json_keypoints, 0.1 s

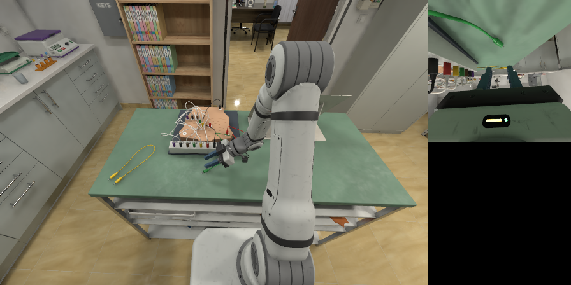R 440 180 77, -6 82 -57, -100 -7 0, 34. Base. Head 0 48. Camera 3 150 690, 67 0 -74, 0 -100 0
{"arm": {"points": [446.6, 81.8, 145.9, 466.7, 181.7, 77.0, 412.4, 177.9, 77.2]}, "base": [0.0, 0.0, 0.000], "head": [-0.001, 0.838]}

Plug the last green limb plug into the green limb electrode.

{"arm": {"points": [445.8, 81.8, 118.6, 465.9, 181.8, 49.8, 411.6, 177.9, 49.9]}, "base": [0.1, 0.0, 0.000]}
